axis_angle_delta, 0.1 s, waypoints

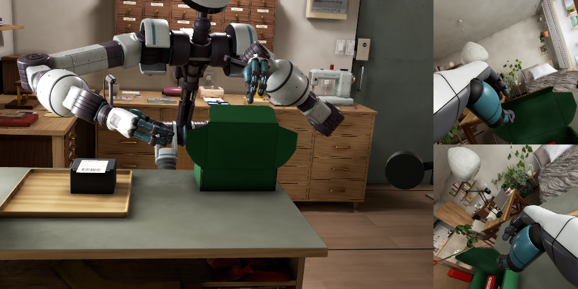R 803 -259 1044, 6 96 -26, 99 -9 -10, 38, tips 21 28 154, 29 87 154, 6 87 154. L 729 25 1147, 59 -25 -77, -79 1 -61, 38, tips 21 -29 153, 30 -87 154, 6 -87 154. Base. Camera 2173 -511 1361, -93 28 -24, 27 96 6

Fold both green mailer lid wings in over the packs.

right position: 0.0 0.0 0.0; thumb: 0.0 0.0 0.0; index: 0.0 0.0 0.0; middle: 0.0 0.0 0.0
left position: 0.1 3.5 -0.3; rotation: -0.78 0.54 -0.31 9.6; gripper: 3.7; thumb: 0.0 0.0 0.0; index: 0.0 0.0 0.0; middle: 0.0 0.0 0.0
base: 0.0 0.0 0.0
